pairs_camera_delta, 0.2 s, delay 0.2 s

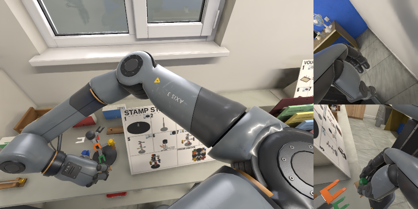R -192 222 461, 17 43 89, 90 31 -32, 11, tips 16 30 124, 25 59 126, 6 57 124, -14 43 56. L -549 265 250, 0 70 72, -8 -71 70, 42, tips 16 -18 123, 26 -76 124, 6 -76 124, -13 -40 67. Base. Camera 627, 0 -70 -72

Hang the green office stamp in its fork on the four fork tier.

R: position x=-13 y=+10 z=+32 rotation rx=+1.5 ry=-2.4 rz=-2.9 grip=-11 thumb thumb_x=+3 thumb_y=+12 thumb_z=-3 index index_x=-1 index_y=-10 index_z=-3 middle middle_x=+0 middle_y=-1 middle_z=+0 ring ring_x=+0 ring_y=+0 ring_z=+0 | L: position x=+0 y=+0 z=+0 grip=-1 thumb thumb_x=+0 thumb_y=+0 thumb_z=+0 index index_x=+0 index_y=-1 index_z=+0 middle middle_x=+0 middle_y=+0 middle_z=+0 ring ring_x=+0 ring_y=+0 ring_z=+0 | base forward=+0 left=+0 turn_left=+0.0
